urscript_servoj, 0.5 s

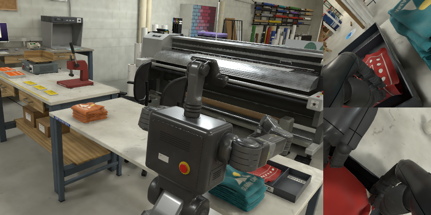R joints 85 5 -85 38 105 -73 -64, 596 -14 53, 0 -18 -98, -5 98 -18, 0, tips 16 40 124, 22 51 126, 5 48 125, -13 47 122, -28 49 109. L joints 76 31 -85 92 104 -47 -41, 458 -14 54, 0 -18 -98, -2 98 -18, 0, tips 15 -37 125, 21 -50 126, 3 -52 126, -13 -48 122, -27 -49 109. Torso joints 278. Base. Camera -839 -579 778, 72 62 -31, 67 -74 6
servoj([1.4750, 0.0816, -1.4861, 0.6625, 1.8379, -1.2785, -1.1166]) # right
rq_move(255) # right
set_thumb([0.016, 0.040, 0.124]) # right
set_index([0.022, 0.051, 0.126]) # right
set_middle([0.005, 0.048, 0.125]) # right
set_ring([-0.013, 0.047, 0.122]) # right
set_little([-0.028, 0.049, 0.109]) # right
servoj([1.3182, 0.5465, -1.4791, 1.6068, 1.8094, -0.8155, -0.7121]) # left
rq_move(255) # left
set_thumb([0.015, -0.037, 0.125]) # left
set_index([0.021, -0.050, 0.126]) # left
set_middle([0.003, -0.052, 0.126]) # left
set_ring([-0.013, -0.048, 0.122]) # left
set_little([-0.027, -0.049, 0.109]) # left
set_torso([0.278])
set_base([0.000, 0.000, 0.0000])

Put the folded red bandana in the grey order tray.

servoj([1.4443, 0.1072, -1.4644, 0.7099, 1.8421, -1.2187, -1.0870]) # right
set_thumb([0.019, 0.068, 0.111]) # right
set_index([0.019, 0.032, 0.117]) # right
set_middle([0.004, 0.040, 0.121]) # right
set_little([-0.028, 0.050, 0.109]) # right
servoj([1.3325, 0.5422, -1.5061, 1.5999, 1.7747, -0.8372, -0.6891]) # left
set_thumb([0.018, -0.069, 0.110]) # left
set_index([0.020, -0.033, 0.118]) # left
set_middle([0.004, -0.044, 0.122]) # left
set_ring([-0.013, -0.046, 0.122]) # left
set_little([-0.027, -0.050, 0.109]) # left
